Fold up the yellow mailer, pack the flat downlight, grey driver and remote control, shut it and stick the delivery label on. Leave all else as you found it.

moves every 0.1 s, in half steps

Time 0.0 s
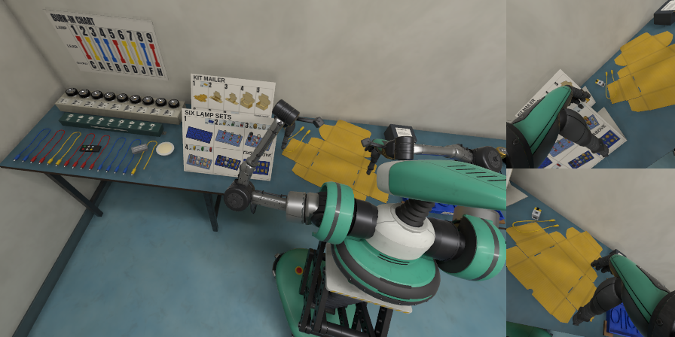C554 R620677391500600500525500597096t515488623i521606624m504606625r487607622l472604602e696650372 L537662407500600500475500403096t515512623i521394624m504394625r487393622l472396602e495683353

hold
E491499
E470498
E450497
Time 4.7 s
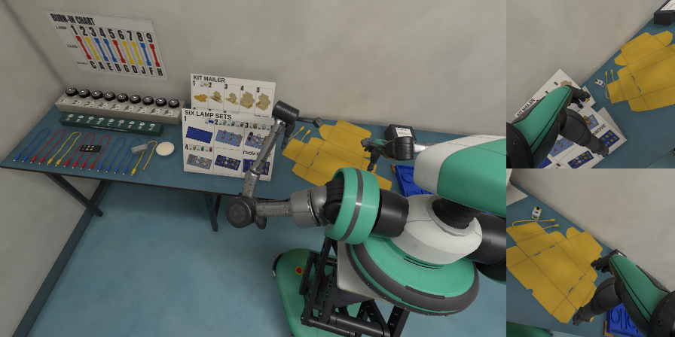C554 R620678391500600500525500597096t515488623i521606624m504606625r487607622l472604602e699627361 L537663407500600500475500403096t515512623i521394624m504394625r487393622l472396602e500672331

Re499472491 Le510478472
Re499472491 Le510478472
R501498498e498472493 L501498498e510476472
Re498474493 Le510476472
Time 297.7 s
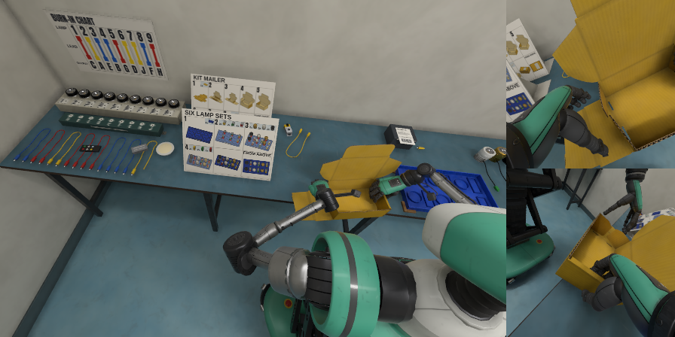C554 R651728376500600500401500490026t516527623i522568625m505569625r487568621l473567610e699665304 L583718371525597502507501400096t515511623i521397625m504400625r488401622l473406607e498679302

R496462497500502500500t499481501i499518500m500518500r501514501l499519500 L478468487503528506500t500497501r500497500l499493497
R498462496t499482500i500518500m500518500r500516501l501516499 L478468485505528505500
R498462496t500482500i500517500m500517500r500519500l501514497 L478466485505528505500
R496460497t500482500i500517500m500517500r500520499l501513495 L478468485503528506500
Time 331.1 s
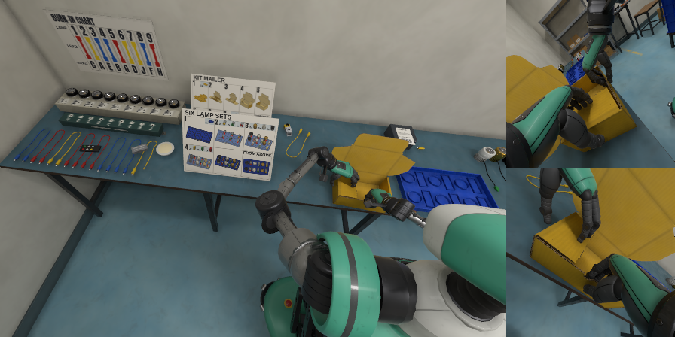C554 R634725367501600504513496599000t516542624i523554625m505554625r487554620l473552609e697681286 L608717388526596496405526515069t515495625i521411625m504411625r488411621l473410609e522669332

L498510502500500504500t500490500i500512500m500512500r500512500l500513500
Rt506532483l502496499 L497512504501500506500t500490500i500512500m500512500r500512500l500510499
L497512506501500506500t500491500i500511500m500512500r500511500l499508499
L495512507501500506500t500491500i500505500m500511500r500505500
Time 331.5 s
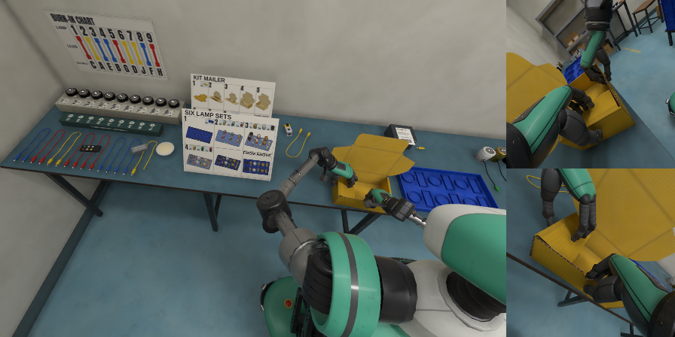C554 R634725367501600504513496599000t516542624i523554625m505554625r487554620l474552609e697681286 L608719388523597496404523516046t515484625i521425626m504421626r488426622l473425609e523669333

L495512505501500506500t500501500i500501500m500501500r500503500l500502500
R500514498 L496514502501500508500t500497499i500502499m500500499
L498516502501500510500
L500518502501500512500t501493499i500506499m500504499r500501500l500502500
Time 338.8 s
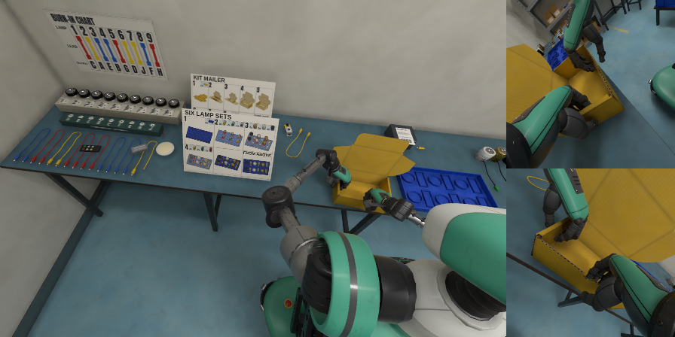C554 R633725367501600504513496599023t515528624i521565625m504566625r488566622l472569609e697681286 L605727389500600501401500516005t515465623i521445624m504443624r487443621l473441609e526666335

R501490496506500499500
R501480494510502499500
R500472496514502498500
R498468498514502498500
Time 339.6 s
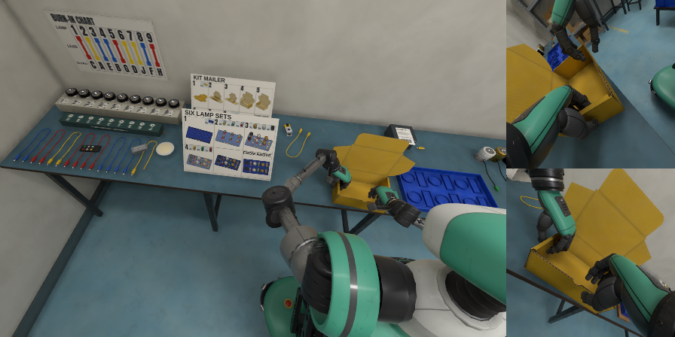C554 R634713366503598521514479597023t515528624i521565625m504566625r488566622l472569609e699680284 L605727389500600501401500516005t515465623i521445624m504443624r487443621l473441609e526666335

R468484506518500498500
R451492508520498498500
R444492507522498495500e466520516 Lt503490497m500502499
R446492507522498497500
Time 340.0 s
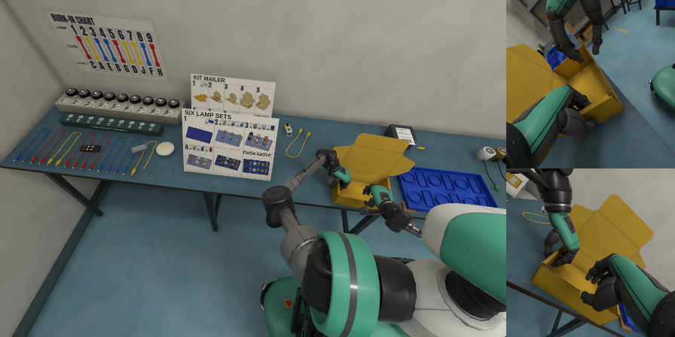C554 R625710368505594534513465593023t515528624i521566625m504566625r488566622l472569609e693684286 L605727389500600501401500516005t515465623i521445624m504443624r487443621l473441609e526666335

R449492508522498497500
R449492508520496498500
R447492509520496498500
R451498508518498498500
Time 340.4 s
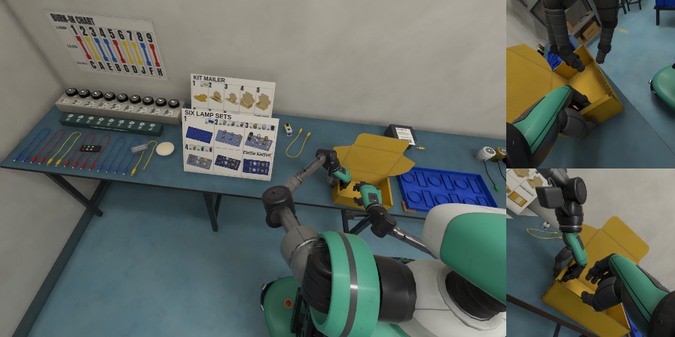C554 R614708370506587548510451587023t515528624i521566625m504566625r488566622l472569609e685688288 L605727389500600501401500516005t515465623i521445624m504444624r487443621l473441609e526666335

R456512505514500498500
R462522505508500499500e469510510
R465524506506500501500
R475522507506500499500
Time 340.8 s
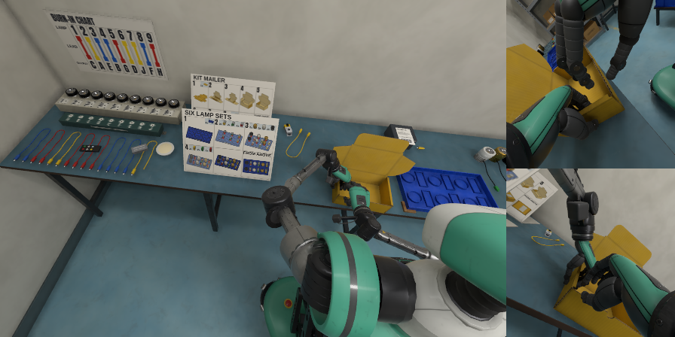C554 R605711372507583555510445583023t515528624i521566625m504566625r488566622l472569609e678690290 L605727389500600501401500516005t515465623i521445624m504444624r487443621l473441609e526666335

R487522506
R499520506
R503520508
R503516506
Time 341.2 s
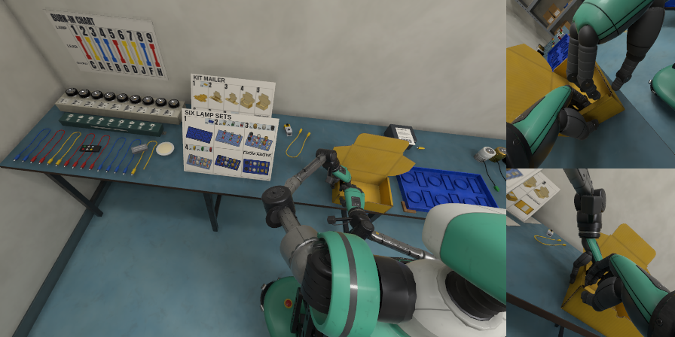C554 R604715373507582556509443582023t515528624i521566625m504566625r488566622l472569609e676691290 L605727389500600501401500516005t515465624i521445624m504444624r487443621l473441609e526666335

hold
hold
hold
R502502500
R502508502
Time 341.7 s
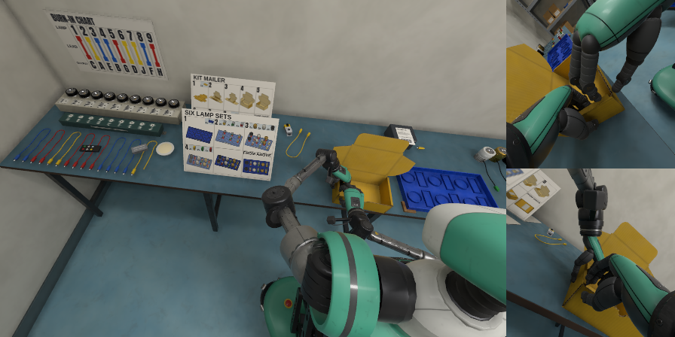C554 R604717374507582556509443582023t515528624i521566625m504566625r488566622l472569609e676691290 L605727389500600501401500516005t515465623i521445624m504444624r487443621l473441609e526666335

R502514502
R502516502
R502518502
hold
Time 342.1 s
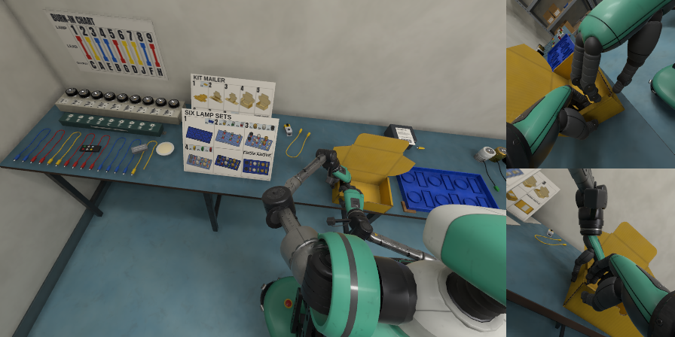C554 R604718373507582557510442581024t515528624i521568625m504566625r488566622l472569609e676691289 L605727389500600501401500516005t515465623i521445624m504444624r487443621l473441609e527666335

hold
R502518504i500497500 L502508498i500504499m500502499r501502499
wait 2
R505518505i500496499
L504510500
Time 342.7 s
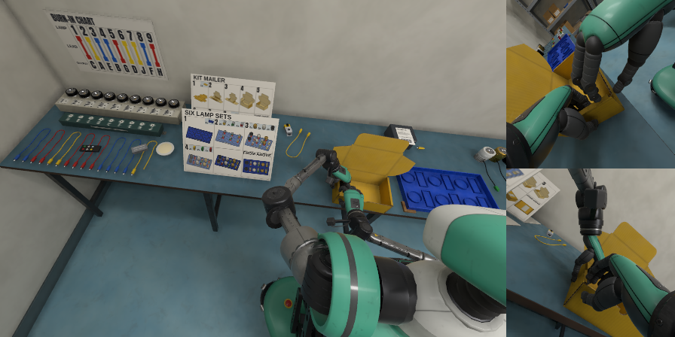C554 R604718373507581558510442581025t515528624i521568626m504566625r488566622l472569609e676692289 L605727389500600501401500516006t515465623i521445625m504444624r488443621l473441609e527666335

Ri500495499
Ri500495500 L502508498
R502520504i500494500 Lr500501500
hold
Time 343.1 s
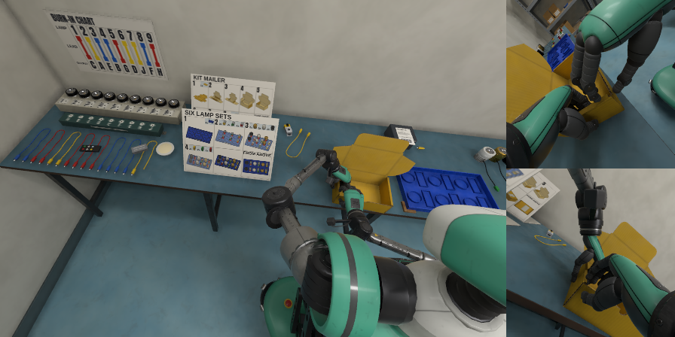C554 R604718373507581558510442581024t515528624i521568626m504566625r488566622l472569609e676692289 L605728389500600501401500516006t515465623i521445625m504444623r488443621l473441609e527666335

hold
R503520506i500493499 L502510500
hold
Ri500492499
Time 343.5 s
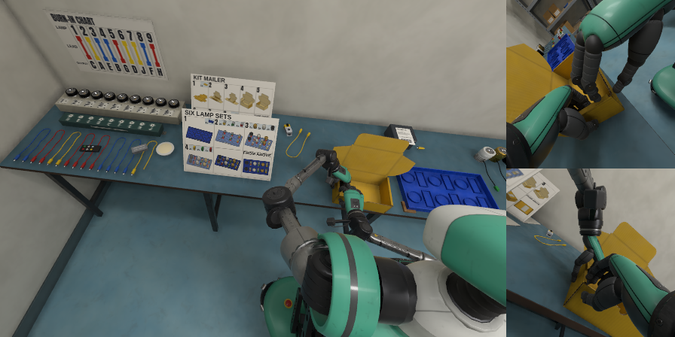C554 R604718373507581558510441580024t515528624i521567626m504566625r488566622l472569609e676692289 L605728389500600501401500516006t515465623i521445625m504444623r488443621l473441609e527666335

hold
R502508502 Lt502495498i500502499m500501499r500501500
R501488494 L502508500t499500500i500501500m500501500r500501500
R499468490i500492498 L502506500t500501500i500499500m500499500r500499500l500499500
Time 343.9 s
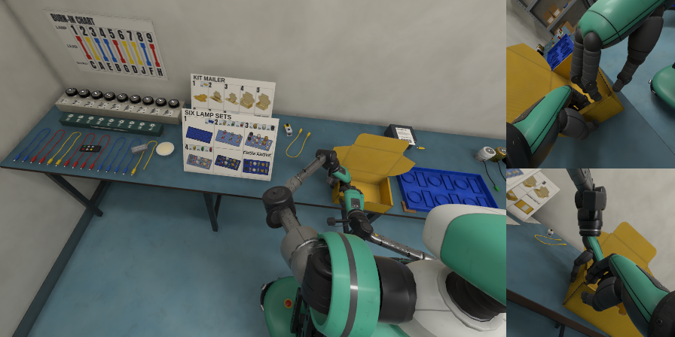C554 R604717373507582557510443581022t515528624i521564626m504566625r488566622l472569609e676692289 L605728389500600500401500516007t515466623i522445625m504444623r488443621l473441609e527667335

R496452486 L502500498t500501500i500498500m500498500r500498500l500498500
R512448482496498500500i500503500 L502480498t500502500i500497500m500497500r500497500l500497500
R541452477488496501500i500506501e546482496 L500452498500500498500t500502500i500497500m500497500r500496500l500497500
R563456474482496500500 L500432500500502496500t500508500i500489500m500491501r500490500l500490500
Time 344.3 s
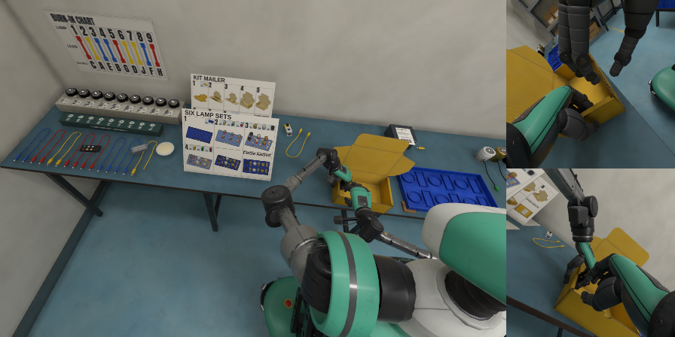C554 R607707369506584553509446584022t515528624i521563625m504566625r488566622l473569609e681690289 L605724389501600500401501516012t515468624i522442625m504441623r488440621l473438609e525665336

R567458473480494501500 L502428500498502496500t500514501i500484501m500485502r500489500l500488501
R569460471480494501500 L502428500t500513501i500484501m500485502r500486500l500487500
R571460469480496501500e570458479 L500428500498500498500t500508500l499490500
R570462467480496501500 L491438493500494496500m500496500r500494500
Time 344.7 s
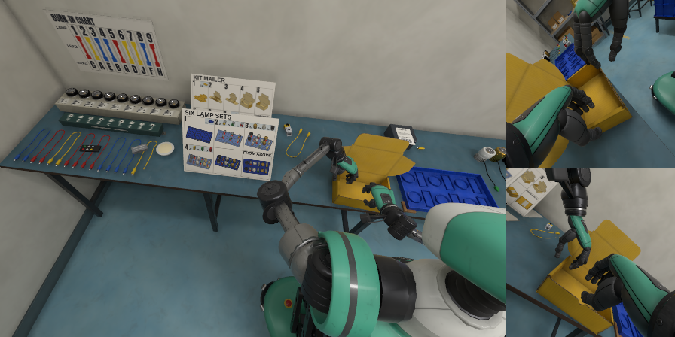C554 R622699362503591541505459591023t515528624i521565625m504566625r488566622l472569609e695683285 L605709389503600499401503517043t515482625i522424626m504424625r488424622l473423609e523661337

R571462469480494501500 L475458481500480496500
R567464471480494501500 L462474472500468496500t500501500
R548472482484496500500 L462476469500466496500i499500500
R523486493 L472482473500474498500
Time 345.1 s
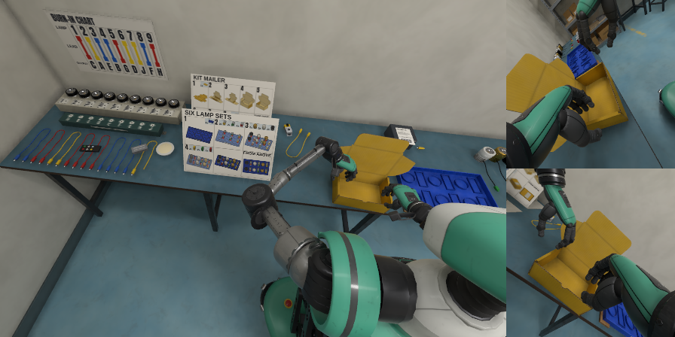C554 R635692356501596528502472596023t515528624i521565625m504566625r488566622l472569609e708673279 L599701384506600500400506497045t515483624i521423626m504423625r488422622l472420609e509660332

L486492488
hold
hold
L502500500500500500500
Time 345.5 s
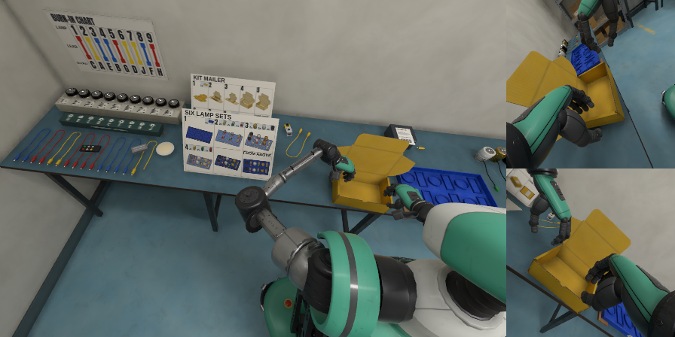C554 R636691356501596527502473596023t515528624i521565625m504566625r488566622l472569609e708672279 L597700383506600501400506492046t515484624i521423626m504423625r488422622l472420609e506660330

hold
hold
hold
E502500
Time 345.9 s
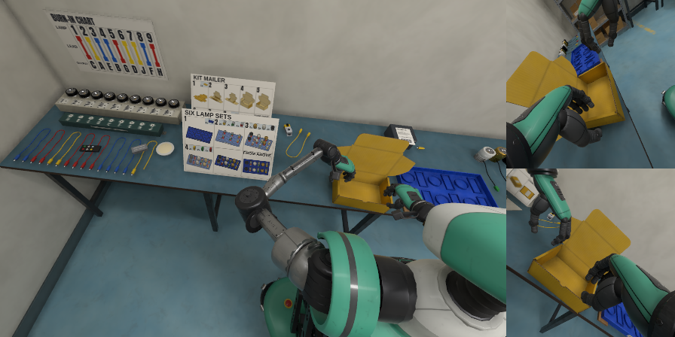C554 R636691356502596527502473596023t515528624i521565625m504566625r488566622l472569609e708672279 L597700383506600501400506492046t515484624i521423626m504423625r488422622l472420609e506660330

E517497
E545490
E580482
E611476
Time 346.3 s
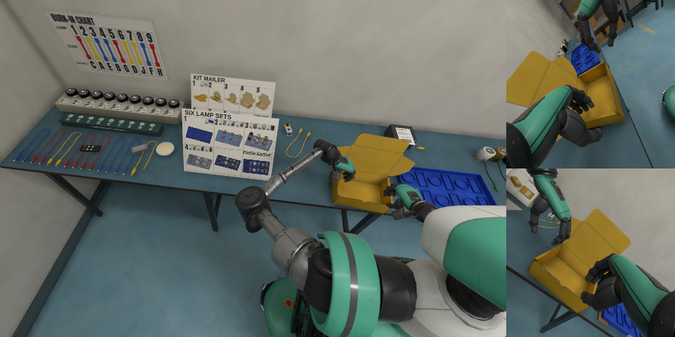C554 R636691356502596527502473596023t515528624i521565625m504566625r488566622l472569609e708672279 L597700383506600501400506492046t515484624i521423626m504423625r488422622l472420609e506660330

E632471
E638470
E629472
E607477
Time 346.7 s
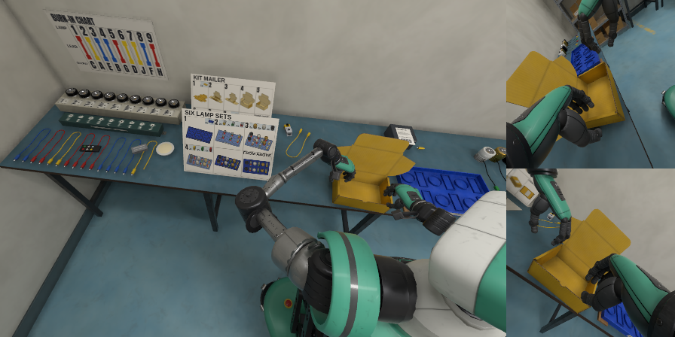C554 R636691356502596527502473596023t515528624i521565625m504566625r488566622l472569609e708672279 L597700383506600501400506492046t515484624i521423626m504423625r488422622l472420609e506660330

E572484
hold
hold
hold
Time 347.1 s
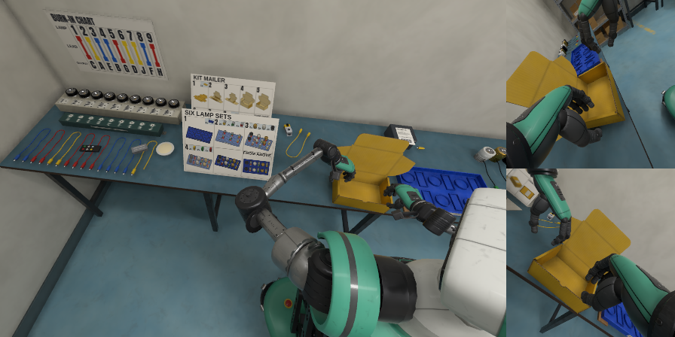C554 R636691356502596527502473596023t515528624i521565625m504566625r488566622l472569609e708672279 L597700383506600501400506492046t515484624i521423626m504423625r488422622l472420609e506660330

hold
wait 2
Rt500499500i500501500m500501500r500501500 L496498498500496500500
R504502502499500501500t500494500i500507500m500507500r500507500l500506500 L483492494499484499500e472490487
R510502505496500501500t500488500i500512500m500512500r500512500l500510500 L468486486500470497500
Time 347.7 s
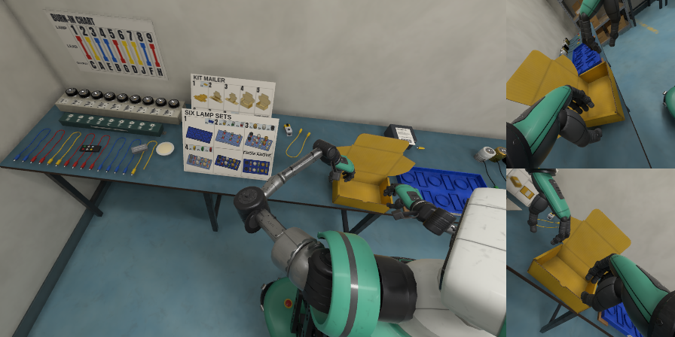C554 R636691356501596527502473596027t515526624i521568625m504568625r488568622l473570609e708672279 L596700382506600501401506487046t515484624i521423626m504423625r488422622l472420609e504659329

R512502508t500484500i500516500m500516500r500516500l500516500 L458484484501464499500
R514502506497500500500t500483500i500517500m500516500r500515500l500516500 L457482482501462499500
R515504505496500501500t500483500i500517500m500517500r500517500l500515498 L458482484500462497500
R515504505496500501500t500482500i500517500m500517500r500517500l500513496 L458482484500464497500
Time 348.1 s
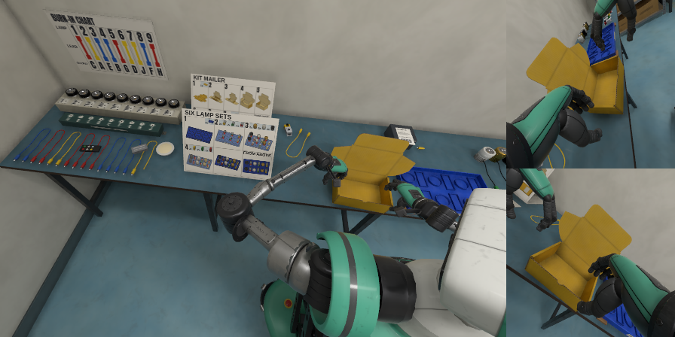C554 R639692357501597524502476597069t515505624i521589626m504589625r488589622l472592608e710670279 L587696379507600503408508461046t515484624i521423626m504423625r488422622l472420609e493655321

R514502506497500500500t500483498i500513499m500517500r500517500l500510495 L461484484500464500500
R514502506497500500500t500489498i500509499r500509500l500508496 L461484484500462500500
R514504506496500501500t500494499i500506499m500506500r500506499l499507496 L465488486501462499500
R514504506496500501500 L468494489501464499500
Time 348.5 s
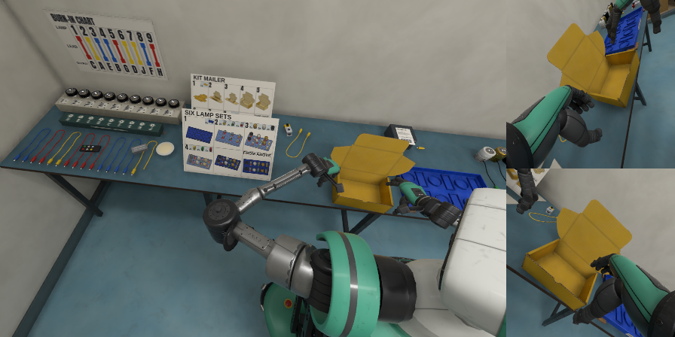C554 R642693359500598521502479598096t515488623i521605624m504606625r488605622l473601604e711669278 L579693376507600506423509437046t515484624i521423626m504423625r488422622l472420609e485651313

R514502506497500500500r500502500 L472498490500464500500
R514502506497500500500 L475500493500462500500
R514504506497500500500 L476500495500462500500
R515504508497500500500 L475498496500462500500
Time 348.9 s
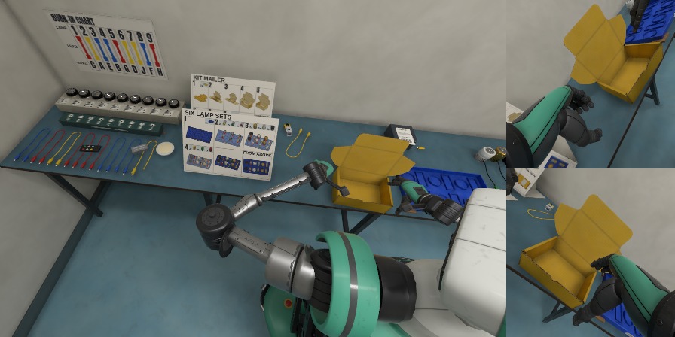C554 R645694360500598519502481598096t515488623i521604625m504606625r487607622l473601604e713667277 L573693374506599508443510419046t515484624i521423626m504423625r488422622l472420609e482649309

R514504506496500501500 L473498494500462500500
R514502506496500501500 L473498494500462500500
R514502506496500498500 L476500492500464500500
R514502506496500498500 L476502492500464500500
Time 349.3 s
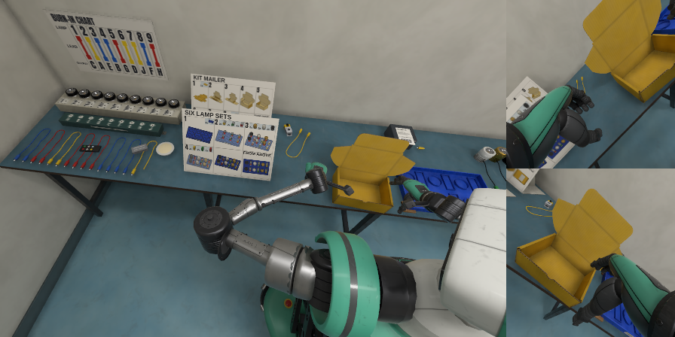C554 R647695361500599516502484599096t515488623i521604625m504606625r487607622l473601604e714665277 L568692373504599510464510407046t515484624i521423626m504423625r488422622l472420609e481649307

R513504505496500501500 L476502495501462501500e501502501
R513504505 L478500496501464501500
L486498496500478500500
hold
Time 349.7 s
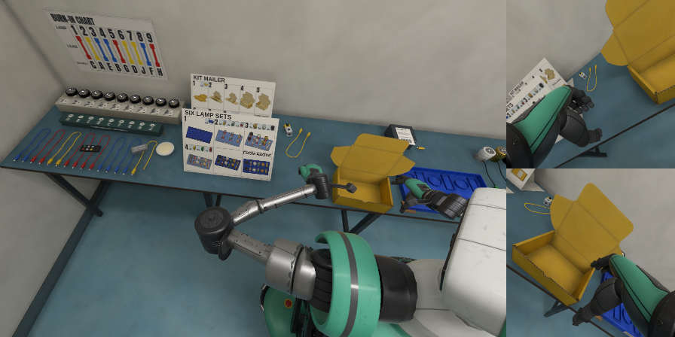C554 R650695362500599514502486599096t515488623i521604625m504606625r487607622l473601604e714664276 L563692372501599511490511401046t515484624i521423626m504423625r488422622l472420609e481650307

hold
hold
B500501500
B500504500
B500507500
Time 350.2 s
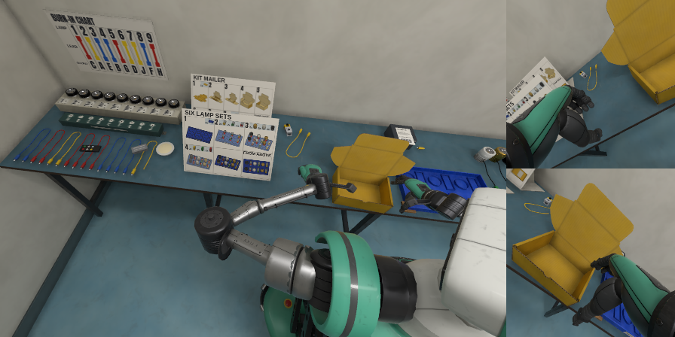C554 R650695362500599514502486599096t515488623i521604625m504606625r487607622l473601604e714664276 L563692372501599511490511401046t515484624i521423626m504423625r488422622l472420609e480650307

R499498501499500499500 B500511500
B500516500
B500521500
B501524500
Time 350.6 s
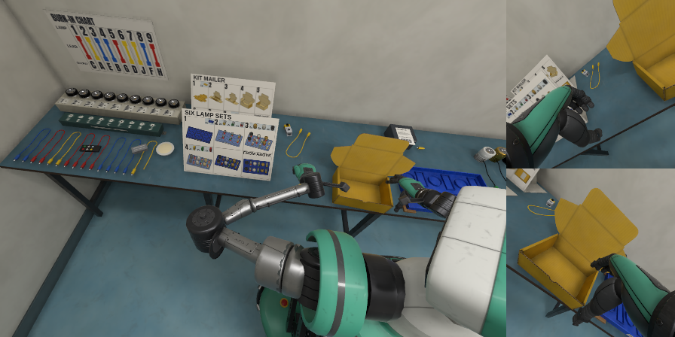C554 R645695363500599514502486599096t515488623i521604625m504606625r487607622l473601604e707664277 L558692373501599511490511401046t515484624i521423626m504423625r488422622l472420609e474650308

B501528500
L499500501 B500531500
R497500500 B500535500
B501538501
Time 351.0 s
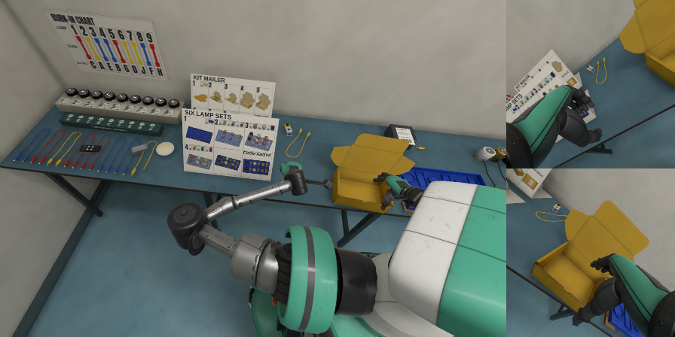C554 R631695365500599514502486599096t515488623i521604625m504606625r487607622l473601604e695664279 L543692375501599511490511401046t515484624i521423626m504423625r488422622l472420609e461650310

B501542501
B501545500
B501548500
B501551500
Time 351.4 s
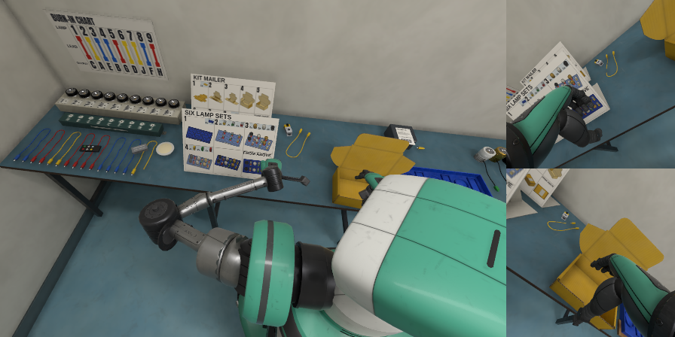C554 R614695367500599514502486599096t515488623i521604625m504606625r487607622l473601604e676664282 L527692377501599511490511401046t515484624i521423626m504423625r488422622l472420609e443650313

B500554500
B500556500
B501557501
B501559501
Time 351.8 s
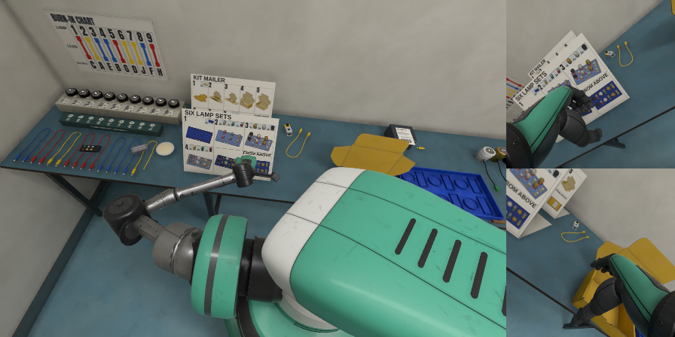C554 R591695370500599514502486599096t515488623i521604625m504606625r487607622l473601604e653664285 L504692380501599511490511401046t515484624i521423626m504423625r488422622l472420609e419650316

B501561501
B501563500
B501564500
B501565500
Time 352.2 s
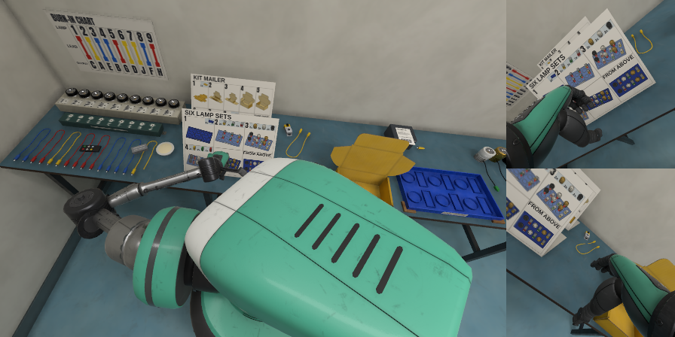C554 R562695375500599514502486599096t515488623i521604625m504606625r487607622l473601604e626664289 L475692384501599511490511401046t515484624i521423626m504423625r488422622l472420609e393650319

B501565501
B501565501
B501565500
B501565500
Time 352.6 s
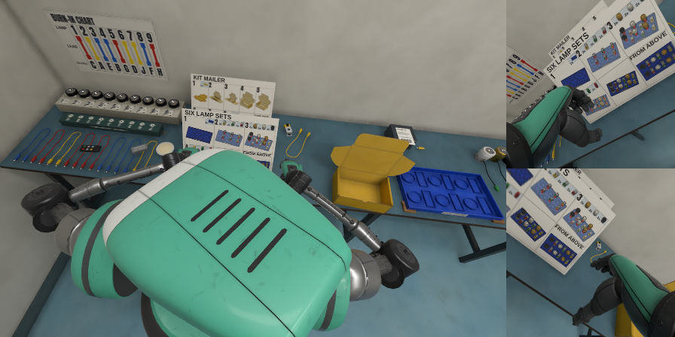C554 R538695378500599514501486599096t515488623i521604625m504606625r487607622l473601604e599664293 L450692388501599511490511401046t515484624i521423626m504423625r488422622l472420609e365650323

B501565501
B501564501
B501563500
B501561500
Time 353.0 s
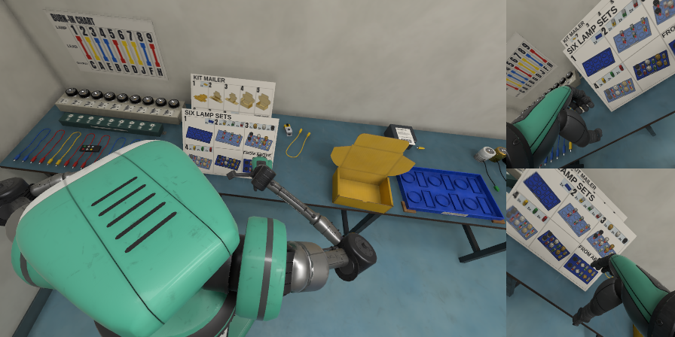C554 R507695382500599514501486599096t515488623i521604625m504606625r487607622l473601604e572664297 L420693392501599511491511401046t515484624i521423626m504423625r488422622l472420609e338650326

B501560500
B500558501
B500557501
B501554500
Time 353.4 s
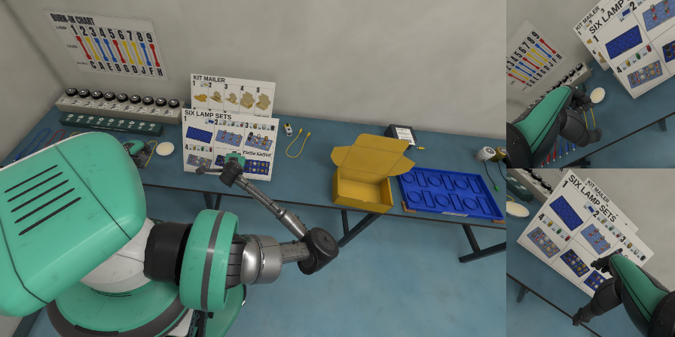C554 R482695386500599514501486599096t515488623i521604625m504606625r487607622l473601604e547664300 L395693395501599511491511401046t515484624i521423626m504423625r488422622l472420609e314650329

B501552500
B501549500
B501546500
B501542500
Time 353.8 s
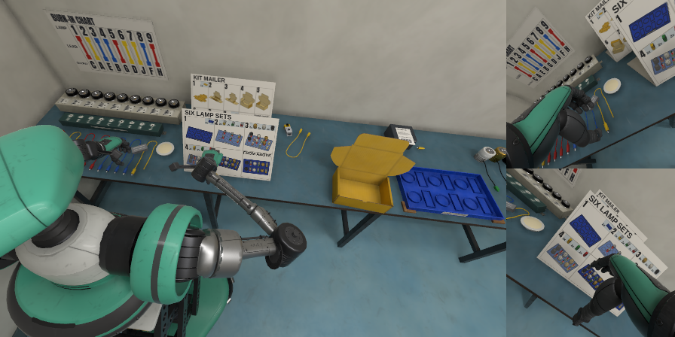C554 R461695389500599514501486599096t515488623i521604625m504606625r487607622l473601604e526664303 L374693398501599511491511401046t515484624i521423626m504423625r488422622l472420609e293650332

B500539501
B500536501
B500533500
B501529500
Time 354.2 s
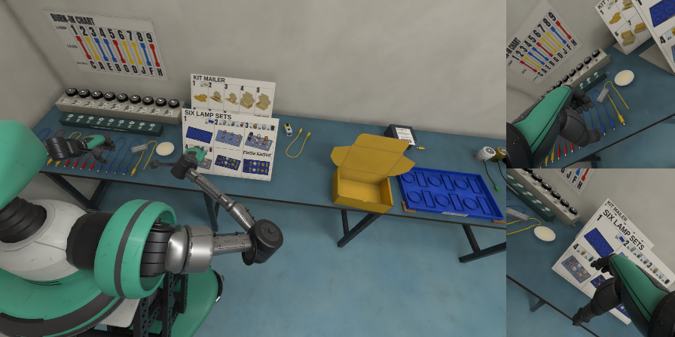C554 R446695390500599514501486599096t515488623i521604625m504606625r487607622l473601604e511664305 L358692400501599511491511401046t515484624i521423626m504423625r488422622l472420609e277650334

B501525500
B500521500
B500517500
B500513500
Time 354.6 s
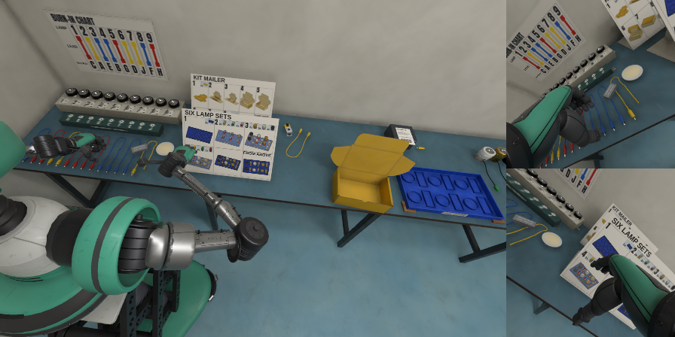C554 R436695392500599514501486599096t515488623i521604625m504606625r487607622l473601604e502664307 L349693401501599511491511401046t515484624i521423626m504423625r488422622l472420609e268650335

B500509500
B500505500
hold
hold
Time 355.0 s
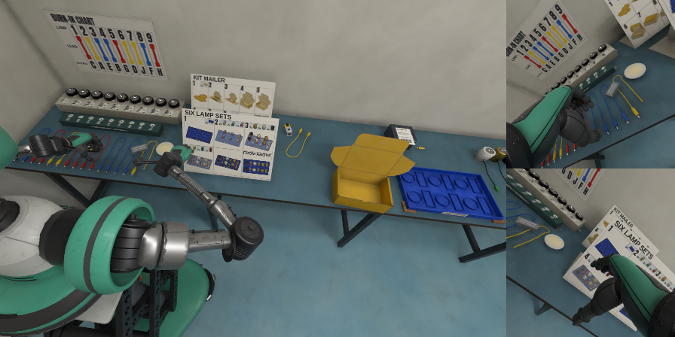C554 R434695392500599514501486599096t515488623i521604625m504606625r487607622l473601604e499664307 L347693401501599511491511401046t515484624i521423626m504423625r488422622l472420609e266650336

hold
hold
hold
E498501
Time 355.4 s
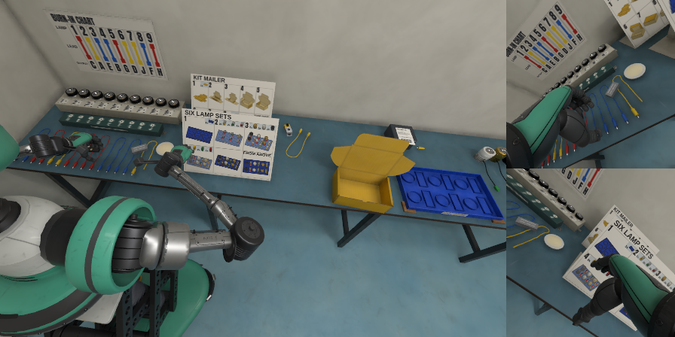C554 R434695392500599514501486599096t515488623i521604625m504606625r487607622l473601604e499664307 L347692401501599511491511401046t515484624i521423626m504423625r488422622l472420609e266650336

E482505
E453513
E418522
E389530
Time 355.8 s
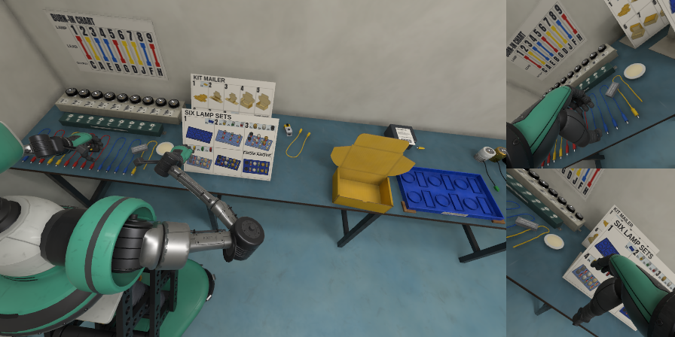C554 R434695392500599514501486599096t515488623i521604625m504606625r487607622l473601604e499664307 L347692401501599511491511401046t515484624i521423626m504423625r488422622l472420609e266650336

E374534
E377533
E398527
E433518
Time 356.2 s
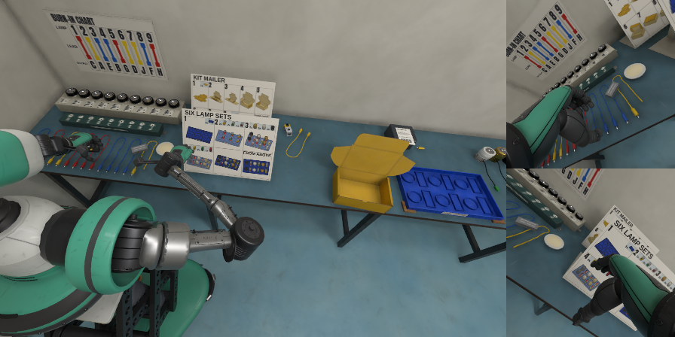C554 R434695392500599514501486599096t515488623i521604625m504606625r487607622l473601604e499664307 L347692401501599511491511401046t515484624i521423626m504423625r488422622l472420609e266650336

hold
hold
hold
hold
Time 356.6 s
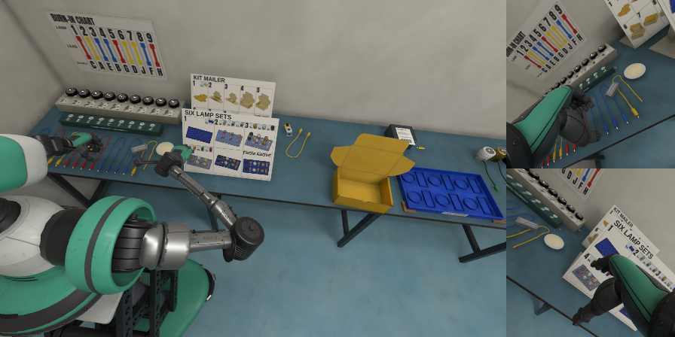C554 R434695392500599514501486599096t515488623i521604625m504606625r487607622l473601604e499664307 L347692401501599511491511401046t515484624i521423626m504423625r488422622l472420609e266650336

hold
hold
R472502506498500500500
R441506513
R425508516496498500500
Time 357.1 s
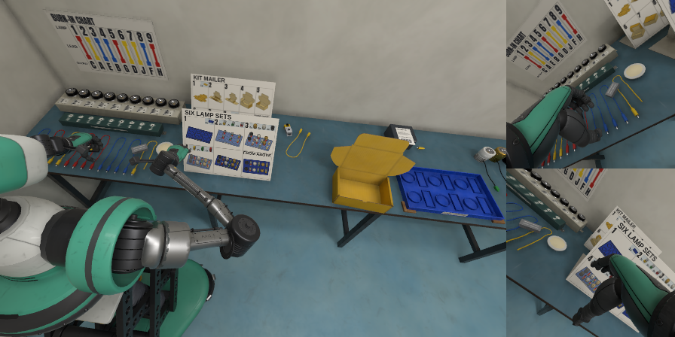C554 R428696393500599513501487599096t515488623i521604625m504606625r487607622l473601604e495669312 L347692401501599511491511401046t515484624i521423626m504423625r488422622l472420609e266650336

R427510516496498500500
R427510516496500500500
R429510518496500500500
R436514528496498500500
